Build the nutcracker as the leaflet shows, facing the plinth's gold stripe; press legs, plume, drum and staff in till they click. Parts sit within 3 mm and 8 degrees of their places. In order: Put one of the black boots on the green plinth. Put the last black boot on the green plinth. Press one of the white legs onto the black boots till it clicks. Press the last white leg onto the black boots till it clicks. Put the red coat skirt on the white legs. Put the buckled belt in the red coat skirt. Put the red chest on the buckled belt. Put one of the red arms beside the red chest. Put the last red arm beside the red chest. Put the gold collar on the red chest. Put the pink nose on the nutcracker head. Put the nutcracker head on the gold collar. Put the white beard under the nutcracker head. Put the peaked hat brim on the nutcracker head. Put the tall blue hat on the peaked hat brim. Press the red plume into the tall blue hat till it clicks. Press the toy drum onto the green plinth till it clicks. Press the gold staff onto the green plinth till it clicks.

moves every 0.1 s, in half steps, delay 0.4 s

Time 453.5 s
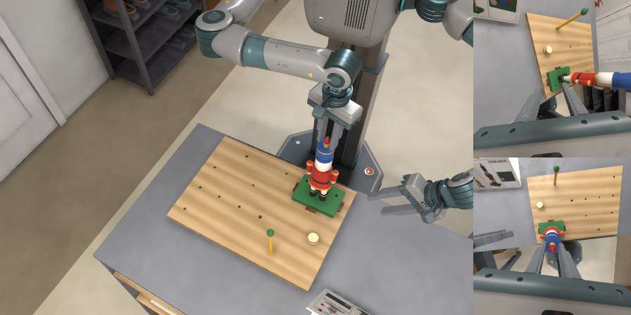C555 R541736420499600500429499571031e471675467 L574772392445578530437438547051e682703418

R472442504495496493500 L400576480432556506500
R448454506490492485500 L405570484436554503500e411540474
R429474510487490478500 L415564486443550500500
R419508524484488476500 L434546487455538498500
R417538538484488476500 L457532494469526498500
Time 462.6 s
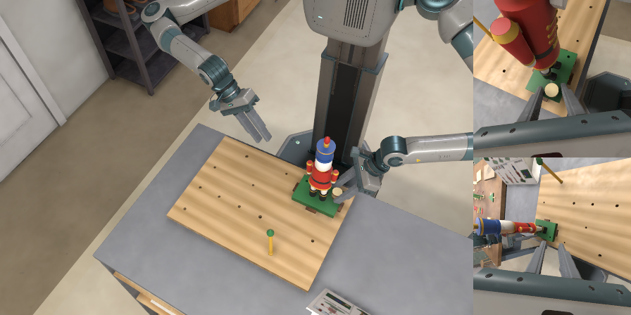C555 R499764445549580465428560535031e418716539 L554806421449586499502502600045e670724417

R501560370465490552500e566538410 L546424455542460500500
R499558371465490552500e570538413 L550420438561446499500
R501554379469490549500 L550416424572434498500
R500546391472490544500 L549412420578430495500
R502532419479494535500 L546412425575434491500
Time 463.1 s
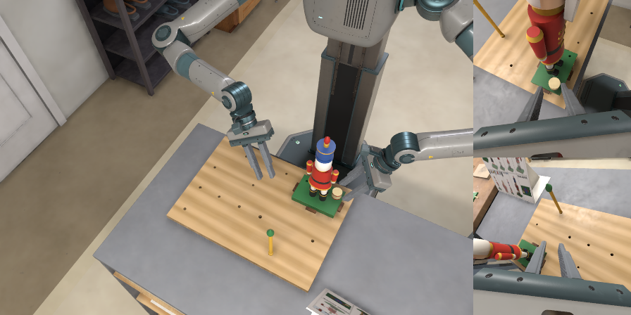C555 R500777417526581448409538514031e428724519 L561797418450586501495495600045e677717418

R501520449485496524500 L541420433569442490500
R499508476 L529438451553456490500
R497504494497500505500 L518458469535472493500
L508478487518486495500
L503490495508494497500
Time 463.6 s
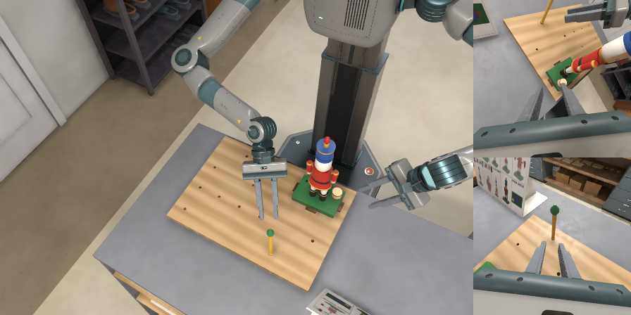C555 R501790390504573432400506501031e443731502 L572779401446582522450448569045e684705420

R500498502
hold
hold
hold
hold
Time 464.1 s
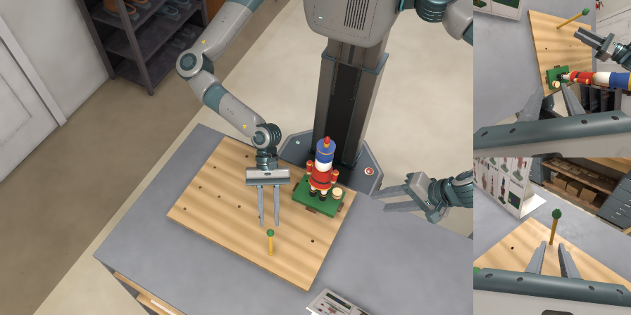C555 R501791387500571429400500500031e446733500 L577770393445577531434436540045e684703419

hold
L497500505
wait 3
R499504490
R500510474
R501518453
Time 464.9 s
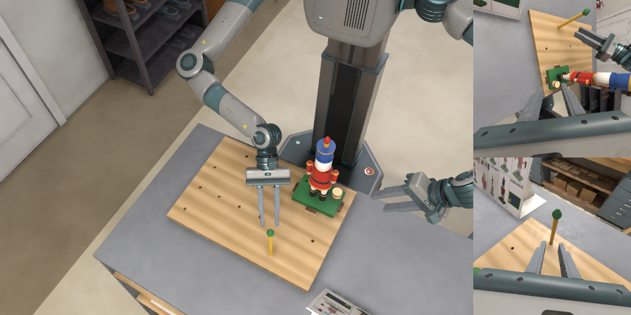C555 R501791387500571429400500500031e446733500 L577770393445577531434436540045e684703419

R502522443500500502500e540496458
R502522445e542496457
R499518454e537496464
R497512468e527498476
R497504480 L499496504
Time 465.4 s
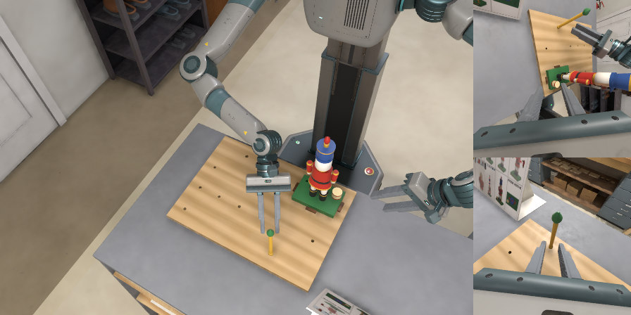C555 R501794381500571429400500500031e449733498 L577770393445577531434436540045e684703419

R497500492
R500498498
hold
hold
hold
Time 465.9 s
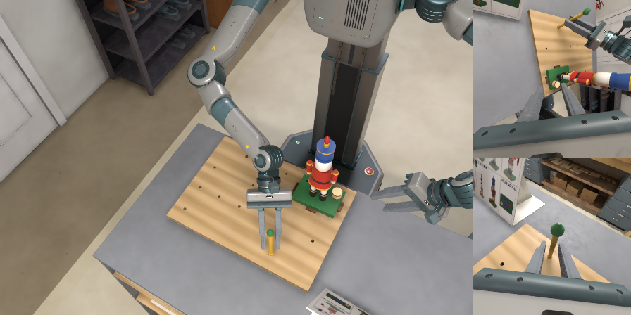C555 R501798372500571430400499500031e456732491 L577770393445577531434436540045e684703419

R501498504498500500469
hold
hold
R498498502
hold
hold
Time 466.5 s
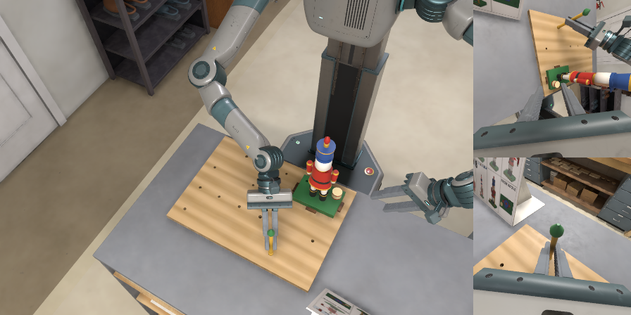C555 R501798371500570429400499500011e456733490 L577770393445577531434436540045e684703419

R498496502
R499490504
R499478504
R500462502
R501450510
R503442524502500500500
R507442549e466474515
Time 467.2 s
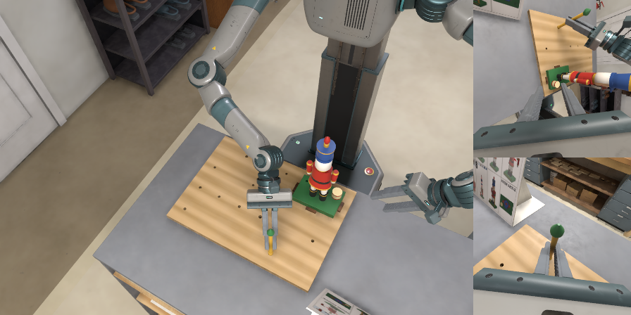C555 R501797371499570429400499500011e456733491 L577770393445577531434436540045e684703419

R509442577502500498500e454476529
R515450601502500498500
R521460618504500497500
R528476625
R537492628e471520549
